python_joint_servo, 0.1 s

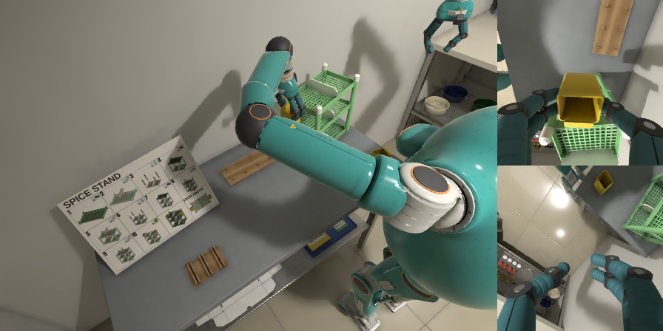R joints 96 92 -61 111 114 -105 2, 362 -338 377, 0 0 -100, 73 68 0, 28, tips 0 -23 145, 12 22 146, -12 22 147. L joints 101 57 -80 86 -71 82 54, 516 149 275, 3 -16 -99, 100 7 2, 49, tips 0 33 145, 12 -33 146, -12 -33 147. Torso joints 487. Base. Camera -89 596 883, 60 -26 -76, -52 -85 -12
right.servo_j([1.677, 1.612, -1.061, 1.935, 1.995, -1.835, 0.038])
right.gripper.move(0.028)
right.move_thumb(0.000, -0.023, 0.145)
right.move_index(0.012, 0.022, 0.146)
right.move_middle(-0.012, 0.022, 0.147)
left.servo_j([1.763, 0.996, -1.394, 1.496, -1.246, 1.432, 0.935])
left.gripper.move(0.049)
left.move_thumb(0.000, 0.033, 0.145)
left.move_index(0.012, -0.033, 0.146)
left.move_middle(-0.012, -0.033, 0.147)
torso.move(0.487)
base.move(0.000, 0.000, 0.000)

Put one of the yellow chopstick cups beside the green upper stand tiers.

right.move_index(0.012, 0.021, 0.146)
left.servo_j([1.785, 0.940, -1.398, 1.446, -1.238, 1.425, 1.064])
left.gripper.move(0.034)
left.move_thumb(0.000, 0.001, 0.133)
left.move_index(0.012, -0.007, 0.139)
left.move_middle(-0.012, -0.006, 0.139)
